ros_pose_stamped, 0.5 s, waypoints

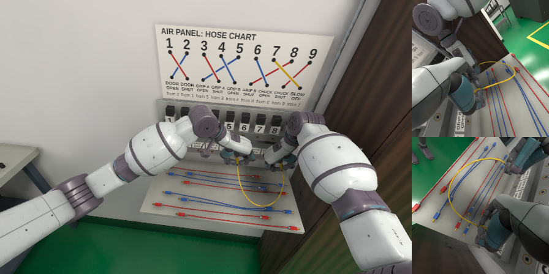R 903 -148 127, 36 -38 -85, -22 85 -47, 0, tips 25 45 133, 27 71 136, 9 56 78. L 794 15 172, 22 -1 -98, -50 86 -12, 0, tips 24 -45 133, 28 -72 135, 9 -56 79. Base. Camera 276 -102 708, 70 35 -63, 48 -88 4
right_pose: {position: {x: 0.9026, y: -0.1478, z: 0.1275}, orientation: {x: -0.154, y: 0.950, z: -0.224, w: 0.152}}
right_gripper: {position: 0.0000}
right_thumb: {thumb_x: 0.0247, thumb_y: 0.0446, thumb_z: 0.1332}
right_index: {index_x: 0.0275, index_y: 0.0714, index_z: 0.1356}
right_middle: {middle_x: 0.0089, middle_y: 0.0563, middle_z: 0.0782}
left_pose: {position: {x: 0.7935, y: 0.0147, z: 0.1717}, orientation: {x: -0.262, y: 0.959, z: -0.035, w: 0.103}}
left_gripper: {position: 0.0000}
left_thumb: {thumb_x: 0.0243, thumb_y: -0.0447, thumb_z: 0.1335}
left_index: {index_x: 0.0277, index_y: -0.0716, index_z: 0.1351}
left_middle: {middle_x: 0.0087, middle_y: -0.0555, middle_z: 0.0787}
base: {forward: 0.0000, left: 0.0000, turn_left: 0.000}

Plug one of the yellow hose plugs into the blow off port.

right_pose: {position: {x: 0.9512, y: -0.1485, z: 0.0977}, orientation: {x: -0.150, y: 0.950, z: -0.233, w: 0.142}}
right_thumb: {thumb_x: 0.0254, thumb_y: 0.0522, thumb_z: 0.1299}
right_index: {index_x: 0.0290, index_y: 0.0635, index_z: 0.1313}
right_middle: {middle_x: 0.0089, middle_y: 0.0563, middle_z: 0.0781}
left_pose: {position: {x: 0.8072, y: 0.0173, z: 0.1714}, orientation: {x: -0.261, y: 0.959, z: -0.037, w: 0.105}}
left_thumb: {thumb_x: 0.0243, thumb_y: -0.0477, thumb_z: 0.1325}
left_index: {index_x: 0.0277, index_y: -0.0676, index_z: 0.1331}
left_middle: {middle_x: 0.0087, middle_y: -0.0556, middle_z: 0.0786}
base: {forward: -0.0001, left: 0.0000, turn_left: 0.000}
